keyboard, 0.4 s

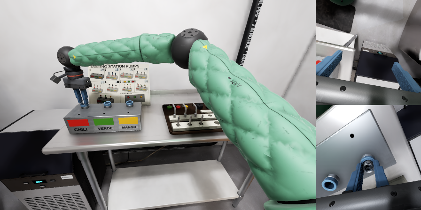R -379 273 567, 0 100 0, -98 0 21, 23. L -549 142 277, 0 100 0, -99 0 -10, 110. Base. Head -6 27. Camera 1342, 0 46 89, 100 -1 0

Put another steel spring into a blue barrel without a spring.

R> d2 r3 z15
